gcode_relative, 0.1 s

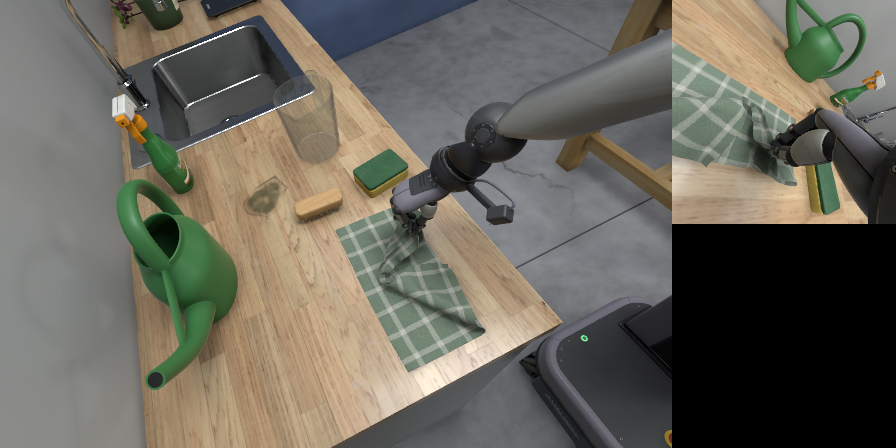R 545 -366 56, 0 0 -100, 90 -44 0, 0, tips 12 34 105, 18 43 106, 3 39 106, -11 38 103. Camera 709 -98 543, -9 -57 -82, -90 40 -18

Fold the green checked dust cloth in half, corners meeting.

G4 P0
